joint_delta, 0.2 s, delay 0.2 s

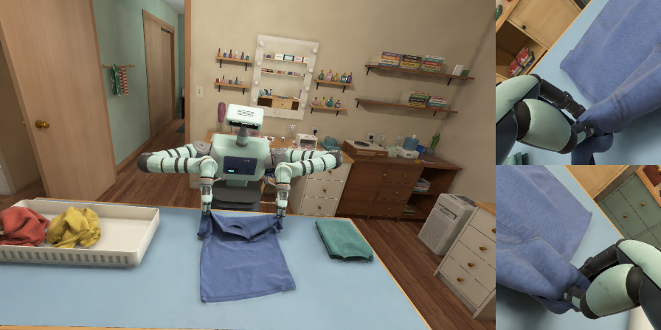R joints 88 69 -55 131 100 -111 117, 493 -151 911, -5 0 -100, 100 0 -5, 0, tips 15 39 102, 18 49 106, 4 45 104. L joints 112 77 -84 132 95 -89 111, 495 168 910, -5 0 -100, -100 0 5, 0, tips 15 -38 102, 18 -49 106, 3 -40 103. Torso joints 131. Base. Camera 1306 -98 1514, -91 11 -41, 7 99 11

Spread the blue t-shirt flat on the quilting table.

R472506464548535510542500t504531479i498471484m500489494 L465500476554515505536500t503468477i497528484m502508495
